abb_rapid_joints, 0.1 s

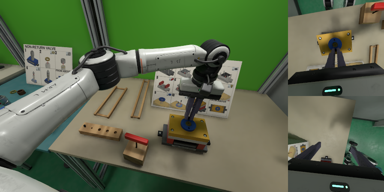R joints 112 56 -98 90 -78 101 -66, 480 -341 224, 0 0 -100, -99 -16 0, 128. L joints 92 3 -86 65 -90 95 -107, 514 -22 131, 0 0 -100, -18 98 0, 9. Torso joints 376. Base. Camera 149 32 505, 71 29 -64, 38 -93 0
T_ROB_R: MoveAbsJ [112.4,56.2,-97.6,89.5,-77.6,101.1,-65.7], vmax, fine, tool0;
T_ROB_R: g_MoveTo 128.0;
T_ROB_L: MoveAbsJ [92.2,2.6,-85.8,65.3,-89.6,94.9,-106.7], vmax, fine, tool0;
T_ROB_L: g_MoveTo 9.1;
Set_torso [376.4];
Set_base [0.0,0.0,0.0];

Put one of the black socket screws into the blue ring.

T_ROB_L: MoveAbsJ [91.8,2.7,-86.1,65.5,-89.9,94.4,-106.7], vmax, fine, tool0;
T_ROB_L: g_MoveTo 0.0;
